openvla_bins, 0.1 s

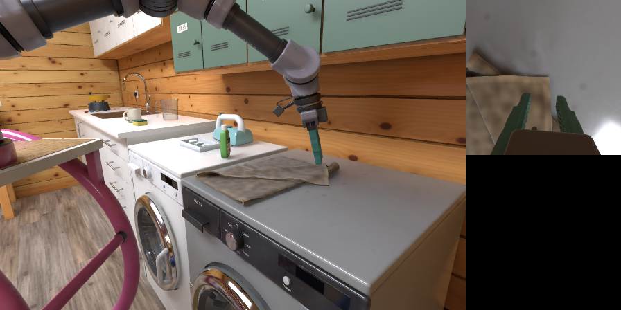R 239 6 718, 27 93 26, -33 34 -88, 34. Camera 284, -3 -96 -26

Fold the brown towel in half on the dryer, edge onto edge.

130 136 131 123 123 128 107
